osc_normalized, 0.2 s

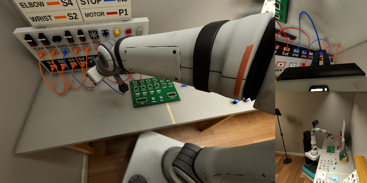R 228 439 144, 19 59 -79, -95 31 1, 11. Base. Head 21 56. Camera -10 175 498, 52 20 -83, 36 -93 0

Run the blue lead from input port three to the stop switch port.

[0.211, -0.126, 0.070, 0.000, 0.003, -0.221, 1.00, 0.000, 0.000, 0.000, 0.000, 0.000]
